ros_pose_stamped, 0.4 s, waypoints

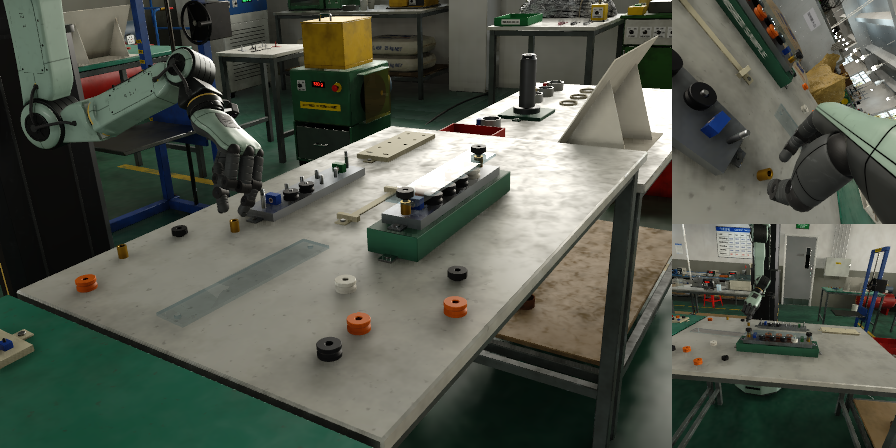R 492 54 49, 9 -34 -94, 100 3 8, 16, tips 19 32 149, 20 80 150, 8 53 90, -14 49 80. Base. Camera 1359 -639 435, -63 69 -37, 75 65 -6
pose: {position: {x: 0.4920, y: 0.0542, z: 0.0486}, orientation: {x: 0.692, y: 0.700, z: -0.090, w: 0.151}}
gripper: {position: 0.0157}
thumb: {thumb_x: 0.0193, thumb_y: 0.0318, thumb_z: 0.1486}
index: {index_x: 0.0204, index_y: 0.0805, index_z: 0.1499}
middle: {middle_x: 0.0081, middle_y: 0.0525, middle_z: 0.0895}
ring: {ring_x: -0.0135, ring_y: 0.0485, ring_z: 0.0798}
base: {forward: 0.0000, left: 0.0000, turn_left: 0.000}

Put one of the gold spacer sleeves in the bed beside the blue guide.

pose: {position: {x: 0.4915, y: 0.0533, z: 0.0224}, orientation: {x: 0.692, y: 0.700, z: -0.090, w: 0.152}}
gripper: {position: 0.0158}
thumb: {thumb_x: 0.0193, thumb_y: 0.0324, thumb_z: 0.1485}
index: {index_x: 0.0198, index_y: 0.0809, index_z: 0.1500}
middle: {middle_x: 0.0080, middle_y: 0.0530, middle_z: 0.0896}
ring: {ring_x: -0.0135, ring_y: 0.0485, ring_z: 0.0802}
base: {forward: -0.0001, left: 0.0000, turn_left: 0.000}
